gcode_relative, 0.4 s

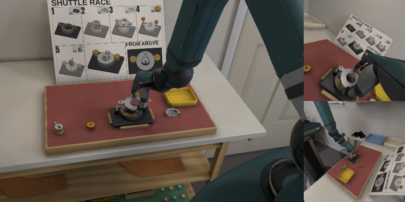R 585 -7 97, 17 18 -97, 95 -31 11, 40, tips 15 8 124, 15 82 126, 7 45 63. Base. Camera -46 398 689, 63 -47 -62, -53 -84 9

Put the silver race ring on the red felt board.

G91 G1 X-21.6 Y-32.5 Z2.5 A0.0 B-0.1 C-3.7 S25.8
